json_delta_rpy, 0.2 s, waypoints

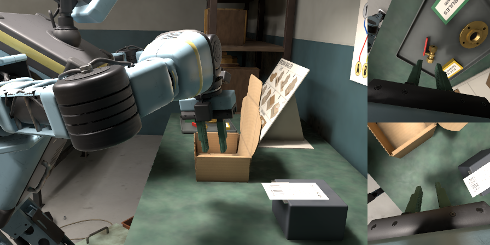R 496 -189 997, 18 10 -98, 93 -35 13, 30. L 499 419 939, 6 -14 -99, 90 43 0, 30. Base. Camera 422 -941 1253, 1 97 -26, 100 0 1

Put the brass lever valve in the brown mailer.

{"right": {"position": {"x": -0.6, "y": -0.2, "z": -1.1}}, "left": {"position": {"x": 0.0, "y": 0.0, "z": -6.0}}, "base": {"forward": 0.4, "left": 0.2, "turn_left": 0.1}}
